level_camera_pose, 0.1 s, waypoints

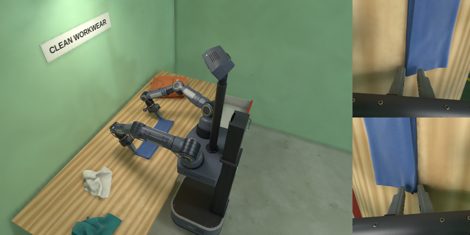R -153 1351 1475, 52 82 -24, -75 57 34, 22. L -328 1352 1105, 52 82 -24, 74 -57 -35, 22. Base. Camera 2184, 0 68 73, 100 1 0
R462838619552582476425557534022 L418838526552582476574443465022 B500500500

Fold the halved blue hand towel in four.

R462838619552582476425557534023 L418838526552582476575443466022 B512500500
